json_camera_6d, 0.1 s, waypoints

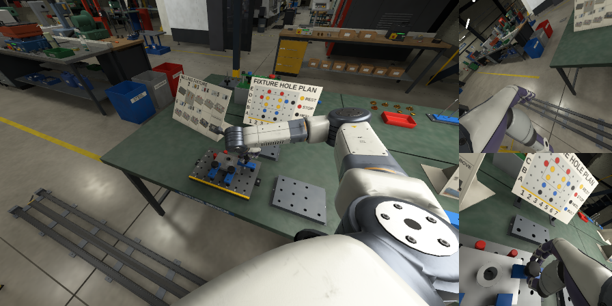R 76 27 712, -1 69 72, 67 -53 52, 27, tips 13 26 124, 24 68 125, 5 66 124, -10 43 56, -22 42 51. L -579 172 216, 0 69 73, 47 64 -61, 96, tips 15 12 123, 21 -106 124, 4 -106 125, -13 -107 122, -28 -104 102. Base. Head -28 47. Camera 1491, 0 -69 -73
{"right": {"position": [0.076, 0.027, 0.712], "rotation": [-0.738, -0.494, 0.460, 0.675, -0.528, 0.516], "gripper": 0.027, "thumb": [0.013, 0.026, 0.124], "index": [0.024, 0.068, 0.125], "middle": [0.005, 0.066, 0.124], "ring": [-0.010, 0.043, 0.056], "little": [-0.022, 0.042, 0.051]}, "left": {"position": [-0.579, 0.172, 0.216], "rotation": [0.885, -0.337, 0.322, 0.466, 0.642, -0.609], "gripper": 0.096, "thumb": [0.015, 0.012, 0.123], "index": [0.021, -0.106, 0.124], "middle": [0.004, -0.106, 0.125], "ring": [-0.013, -0.107, 0.122], "little": [-0.028, -0.104, 0.102]}, "base": [0.000, 0.000, 0.000], "head": [-0.485, 0.813]}

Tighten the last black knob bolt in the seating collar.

{"right": {"position": [0.072, 0.026, 0.713], "rotation": [-0.689, -0.527, 0.497, 0.725, -0.498, 0.476], "gripper": 0.012, "thumb": [0.021, 0.053, 0.114], "index": [0.022, 0.052, 0.120], "middle": [0.005, 0.055, 0.120], "ring": [-0.010, 0.042, 0.056], "little": [-0.021, 0.041, 0.052]}, "left": {"position": [-0.580, 0.172, 0.218], "rotation": [0.885, -0.338, 0.320, 0.466, 0.642, -0.609], "gripper": 0.096, "thumb": [0.015, 0.012, 0.123], "index": [0.021, -0.106, 0.124], "middle": [0.004, -0.106, 0.125], "ring": [-0.013, -0.107, 0.122], "little": [-0.028, -0.104, 0.102]}, "base": [0.000, 0.000, 0.000], "head": [-0.477, 0.812]}
